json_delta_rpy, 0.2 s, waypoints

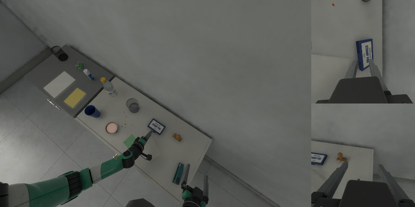R 277 -183 224, 75 4 -66, 6 -100 0, 80. L 310 118 60, 72 0 -70, 70 0 72, 30. Base. Camera 246 32 871, 30 21 -93, 57 -82 0

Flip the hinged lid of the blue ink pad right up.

{"right": {"position": {"x": 0.1, "y": 0.0, "z": -0.6}}, "left": {"position": {"x": 7.9, "y": 0.0, "z": -10.5}}, "base": {"forward": -0.1, "left": 0.1, "turn_left": 0.0}}
